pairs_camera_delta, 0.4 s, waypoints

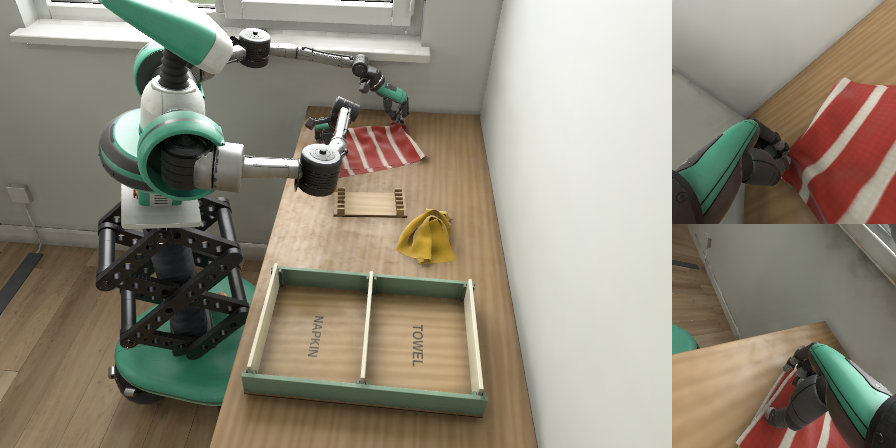R -32 -220 1710, 1 77 64, -47 -56 68, 40, tips 16 9 124, 15 84 125, 6 44 74, -10 40 66, -21 39 59. L 199 -336 1819, 11 76 64, -99 0 17, 0, tips 16 -50 120, 21 -58 126, 5 -46 121, -13 -49 121, -27 -51 110. Base. Camera 975, 0 -75 -66

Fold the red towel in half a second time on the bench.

R: position x=+2 y=+4 z=-1 rotation rx=-0.7 ry=+0.1 rz=-0.2 grip=+8 thumb thumb_x=-1 thumb_y=-6 thumb_z=+0 index index_x=+1 index_y=+8 index_z=+0 middle middle_x=+0 middle_y=+0 middle_z=+1 ring ring_x=+0 ring_y=+0 ring_z=+0 little little_x=+1 little_y=+0 little_z=+0 | L: position x=+1 y=+0 z=+1 rotation rx=+0.0 ry=+0.3 rz=-0.4 thumb thumb_x=+5 thumb_y=-28 thumb_z=-18 index index_x=-2 index_y=+26 index_z=-12 middle middle_x=+0 middle_y=+1 middle_z=-1 ring ring_x=+0 ring_y=+0 ring_z=+0 | base forward=+0 left=+0 turn_left=+0.0
